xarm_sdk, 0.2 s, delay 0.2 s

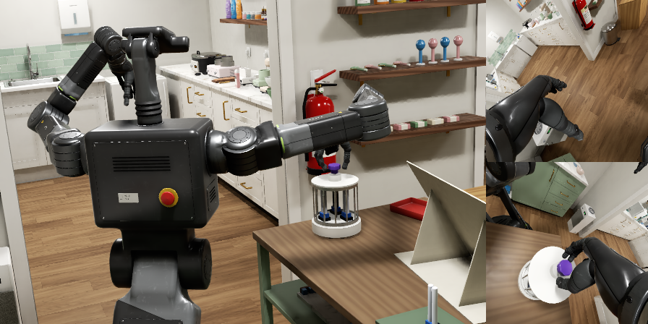R 406 -422 1096, -1 0 -100, -1 100 0, 43, tips 16 17 125, 25 76 126, 7 75 125, -10 42 58, -22 41 53. L 468 217 1311, 0 0 -100, -100 0 0, 96, tips 15 12 123, 21 -106 124, 4 -106 125, -13 -107 122, -28 -104 102. Base. Camera -1538 -547 1625, 95 20 -25, 19 -98 -7
right.set_servo_cartesian([405.8, -421.6, 1095.7, -179.7, -0.3, -179.5])
right.set_gripper_position(385)
right.move_thumb(15.5, 17.0, 124.6)
right.move_index(24.9, 75.5, 125.7)
right.move_middle(6.5, 75.4, 125.0)
right.move_ring(-10.0, 42.0, 58.2)
right.move_little(-21.8, 40.9, 52.6)
left.set_servo_cartesian([468.3, 217.0, 1310.6, -179.8, 0.0, -90.0])
left.set_gripper_position(850)
left.move_thumb(15.0, 12.0, 123.1)
left.move_index(21.1, -105.6, 124.2)
left.move_middle(4.0, -106.2, 125.3)
left.move_ring(-12.6, -106.9, 121.5)
left.move_little(-28.2, -104.4, 102.2)
base.move(0.0, 0.0, 0.0)

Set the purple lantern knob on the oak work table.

right.set_servo_cartesian([404.9, -421.6, 1096.6, -180.1, -0.2, -229.7])
right.set_gripper_position(389)
right.move_thumb(15.3, 17.6, 124.5)
right.move_index(24.3, 76.1, 125.6)
right.move_middle(6.6, 75.9, 125.0)
right.move_ring(-10.1, 39.3, 64.2)
right.move_little(-20.8, 38.9, 57.6)
left.set_servo_cartesian([468.4, 217.1, 1310.3, -179.9, 0.0, -90.0])
base.move(-0.1, 0.0, 0.0)
